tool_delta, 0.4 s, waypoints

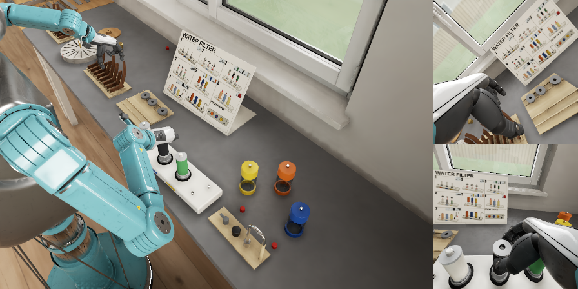R -191 803 777, -20 82 53, 94 1 34, 32, tips 15 22 124, 24 68 125, 6 69 126. L -423 714 1127, 0 100 0, -71 0 -70, 50, tips 15 -2 124, 15 -90 125, 6 -44 74. Base. Camera 948, 0 73 68, 100 0 0

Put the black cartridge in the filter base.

R494500508500500500485t502516497i499492498m500493498 L500500500500500500501i500500500m500500500 B500500500
